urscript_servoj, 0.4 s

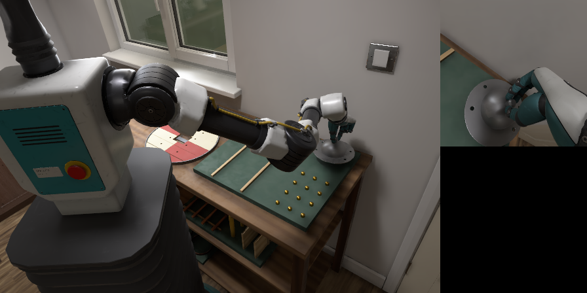R joints 3 56 66 41 -46 27, 393 -696 117, 0 0 -100, 78 -63 0, 9, tips 14 33 124, 24 56 125, 6 59 125, -10 43 56, -22 42 51. Torso joints 460. Base. Camera -519 -347 814, 79 7 -60, 1 -99 -11
servoj([0.0609, 0.9721, 1.1496, 0.7101, -0.7955, 0.4664])
rq_move(230)
set_thumb([0.014, 0.033, 0.124])
set_index([0.024, 0.056, 0.125])
set_middle([0.006, 0.059, 0.125])
set_ring([-0.010, 0.043, 0.056])
set_little([-0.022, 0.042, 0.051])
set_torso([0.460])
set_base([0.000, 0.000, 0.0000])

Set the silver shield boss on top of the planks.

servoj([0.0383, 1.0060, 1.1872, 0.7322, -0.8125, 0.4927])
rq_move(255)
set_thumb([0.016, 0.047, 0.120])
set_index([0.023, 0.049, 0.123])
set_middle([0.005, 0.051, 0.122])
set_ring([-0.011, 0.043, 0.056])
set_little([-0.022, 0.042, 0.050])
set_base([0.000, 0.000, -0.0004])
